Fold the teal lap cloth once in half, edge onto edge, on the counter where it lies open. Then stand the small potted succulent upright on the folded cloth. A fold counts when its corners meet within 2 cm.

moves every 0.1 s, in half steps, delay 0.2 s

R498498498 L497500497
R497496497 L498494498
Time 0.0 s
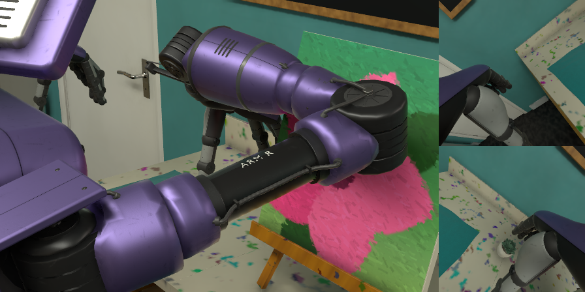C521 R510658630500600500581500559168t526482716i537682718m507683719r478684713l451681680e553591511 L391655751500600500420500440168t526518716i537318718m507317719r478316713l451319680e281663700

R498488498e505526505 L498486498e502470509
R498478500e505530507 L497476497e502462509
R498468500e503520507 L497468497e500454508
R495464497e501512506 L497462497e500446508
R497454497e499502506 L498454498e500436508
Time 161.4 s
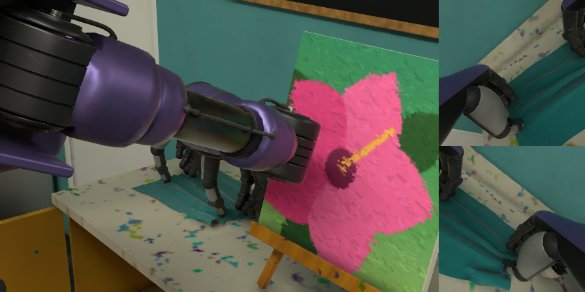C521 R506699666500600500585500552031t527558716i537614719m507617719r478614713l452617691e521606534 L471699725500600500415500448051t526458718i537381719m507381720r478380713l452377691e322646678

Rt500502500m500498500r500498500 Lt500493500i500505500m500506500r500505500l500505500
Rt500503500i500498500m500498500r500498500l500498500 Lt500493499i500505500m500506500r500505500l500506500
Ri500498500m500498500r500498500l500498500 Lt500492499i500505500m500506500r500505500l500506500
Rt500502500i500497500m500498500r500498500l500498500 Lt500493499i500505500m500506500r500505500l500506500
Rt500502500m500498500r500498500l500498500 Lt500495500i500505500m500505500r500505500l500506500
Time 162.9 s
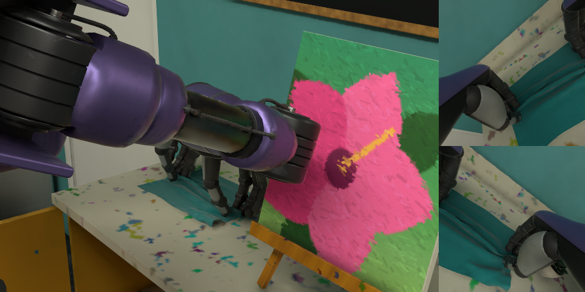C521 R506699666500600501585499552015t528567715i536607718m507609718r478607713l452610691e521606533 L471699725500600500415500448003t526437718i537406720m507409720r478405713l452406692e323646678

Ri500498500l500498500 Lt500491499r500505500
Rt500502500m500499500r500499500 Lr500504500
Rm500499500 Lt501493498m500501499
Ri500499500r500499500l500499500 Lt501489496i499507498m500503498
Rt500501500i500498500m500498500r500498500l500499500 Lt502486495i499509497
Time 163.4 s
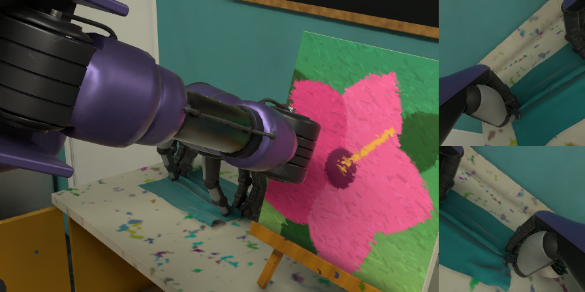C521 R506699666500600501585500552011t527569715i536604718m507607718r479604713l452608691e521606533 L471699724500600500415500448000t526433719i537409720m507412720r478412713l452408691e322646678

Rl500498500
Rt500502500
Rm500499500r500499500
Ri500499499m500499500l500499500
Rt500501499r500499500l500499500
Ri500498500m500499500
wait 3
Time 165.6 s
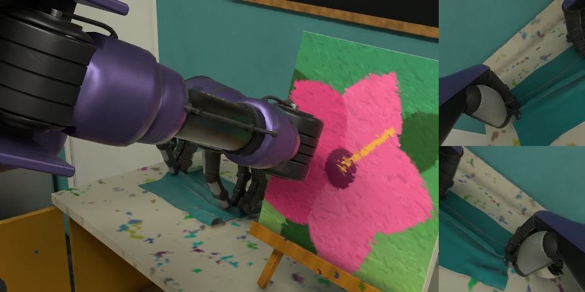C521 R506694666500600501585500552004t528571714i536600718m507604718r479602713l452605691e523604533 L471694725501600500415501448000t526433718i537410720m507413719r478412713l452408691e322645680

Rt499493503i500501501m500499501r500497500l500497500 L498484500
R498492498t499494503i500500501m500498501r500495500l500496500
Rt499497502i500499501m500497501r500495500l500496500
Rt500502501i500497501m500496501r500495500l500496500
Rt500503500i500496500m500495500r500495500l500495500
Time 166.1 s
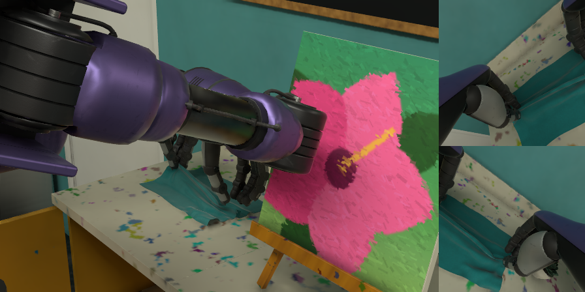C521 R506690666500600500585500552009t526566717i536600719m507602719r479597713l452601691e524602534 L471690725500600500415500448000t526433718i537410720m507413719r478412713l452408691e323644681

Rt500504500i500495500m500495500l500495500
Rt500504500i500494500m500494500
Rt500504500m500495500
Rt500501499i500499499m500499499
Rt500506498i500496498m500498499
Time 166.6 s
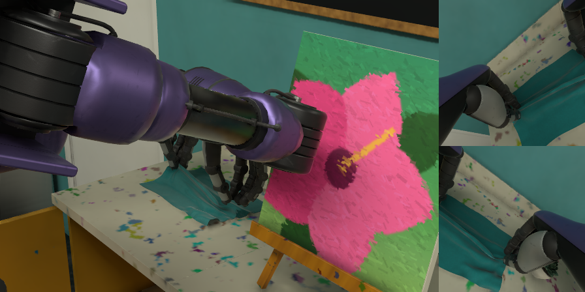C521 R506690666500600500585500552000t527571718i536594720m507594720r479592713l452595691e524602534 L471690725500600500415500448000t526433718i537410720m507413719r478412713l452408691e323644681

Rt500509497i500494498m500498499
Rt501510497m500497499
Rt500502499i500499499m500503500r499504500l500505501
Rt500489501i500512501m500513501r499512500l499511501
Rt500480502i500515501m500516501r501511499l500516500
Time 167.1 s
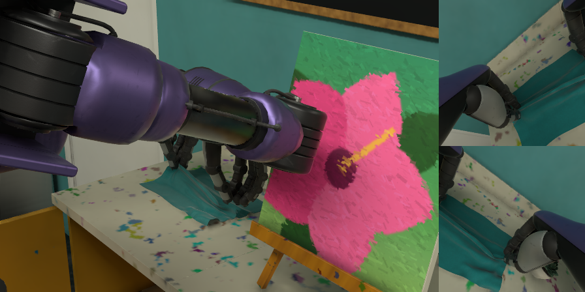C521 R506690666500600500585500552000t527574717i537593719m507592718r478593713l452596691e524602534 L471690725500600500415500448000t526433718i537410720m507413719r478412713l452408691e323644681

Rt500480501i500517500m500516500r501512499l501510499
Rm500510500r500511500l501511499
Rr499509501l500507500
Rt500498500
R498500500
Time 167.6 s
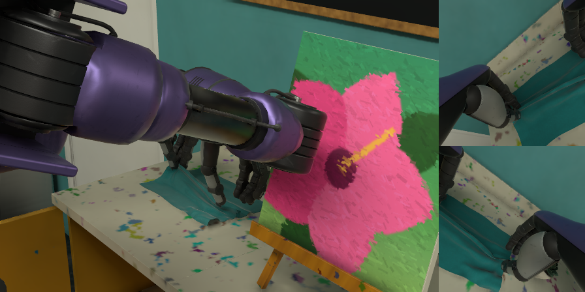C521 R506690666500600500585500552034t526552717i537612719m507613719r478612712l452616691e524602534 L471690725500600500415500448000t526433718i537410720m507413719r478412713l452408691e323644681

R496510499
R494524499
R495530497
R497528497
R496522499
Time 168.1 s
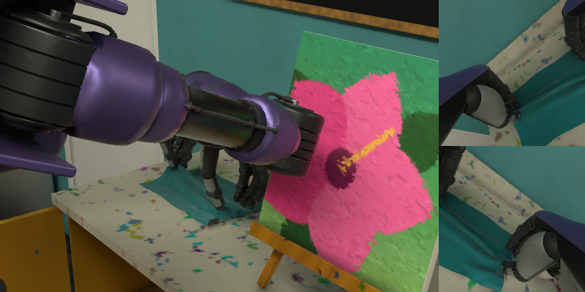C521 R506695666500600499585501552035t526551718i537613719m507613719r478613713l452617691e522604534 L471690725500600500415500448000t526433718i537410720m507413719r478412713l452408691e323644681

R497518497
R497512497
R498508498
R498504498
hold
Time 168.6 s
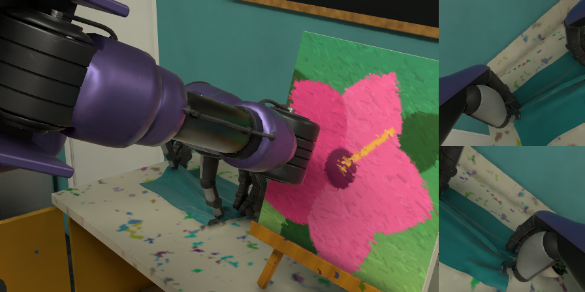C521 R506699666500600500585500552035t526551718i537612719m507613719r478613713l452617691e521607534 L471690725500600500415500448000t526433718i537410720m507413719r478412713l452408691e323644681

hold
Rt500506500i500496500m500496500r500495500l500495500
hold
Ri500496500m500496500r500495500l500495500
Rt500506499i500496500m500496500r500495500l500495500 L498498500
Ri500496500m500496500r500495500l500495500
Rt500506500i500496500m500496500r500495500l500495500
